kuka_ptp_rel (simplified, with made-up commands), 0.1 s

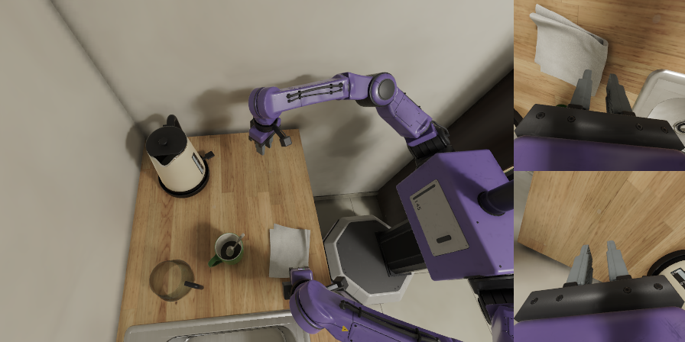R joints 130 23 44 52 -7 -116 98, 620 -279 1033, 0 0 -100, 71 71 0, 26. L joints 138 19 35 77 3 -82 45, 574 126 971, -1 -30 -95, 2 95 -30, 26. Torso joints 618. Camera 686 167 1724, -4 -46 -89, -100 9 0

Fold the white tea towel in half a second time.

R: PTP_REL {A1 0.01, A2 -0.08, A3 0.00, A4 -0.01, A5 0.03, A6 -0.02, A7 0.07}
L: PTP_REL {A1 0.16, A2 -3.72, A3 -1.22, A4 -3.15, A5 0.81, A6 -4.27, A7 3.64}
